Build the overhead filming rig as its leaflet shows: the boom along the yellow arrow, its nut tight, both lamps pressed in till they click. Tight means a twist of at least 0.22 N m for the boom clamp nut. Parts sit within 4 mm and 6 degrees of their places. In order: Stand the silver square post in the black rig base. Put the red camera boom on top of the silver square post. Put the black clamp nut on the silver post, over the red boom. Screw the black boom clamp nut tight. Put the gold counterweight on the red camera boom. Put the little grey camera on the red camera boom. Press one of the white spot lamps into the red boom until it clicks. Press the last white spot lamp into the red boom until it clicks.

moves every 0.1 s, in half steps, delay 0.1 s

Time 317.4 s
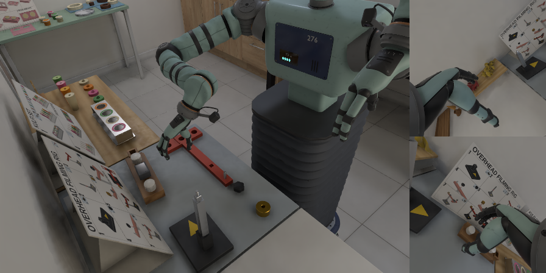C540 R463646403498600498410498457056t512505604i520573605m505574605e455607481 L552579342500600499575501566081t513510603i520411604m505410605e644545362

R511546593501494497500
R510548596502492499500
R509548598502490499500
R509546598502488499500
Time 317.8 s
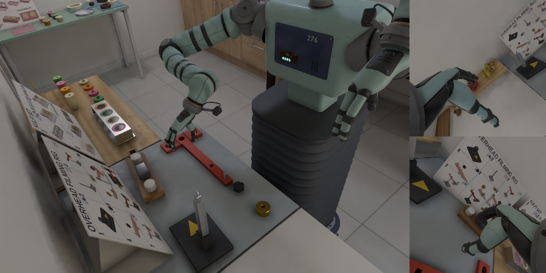C540 R465656423499600498412498452056t512505604i520573605m505574605e454611501 L552579342500600499575501566081t513510603i520411604m505410605e644545362

R509546594502488499500
R509546589502488499500
R508544577502488499500
R509544557502490499500
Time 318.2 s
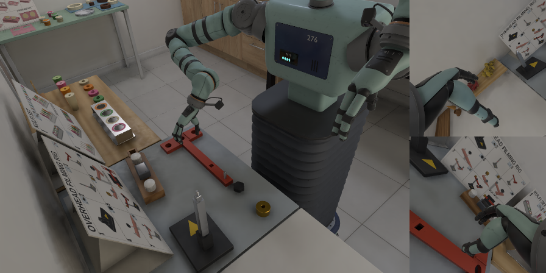C540 R467668445499600499418499443056t512505604i520573605m505574605e459610528 L552579343500600499575501566081t513510603i520411604m505410605e644544362

R506540534
R504534514
R503522503
R503508501
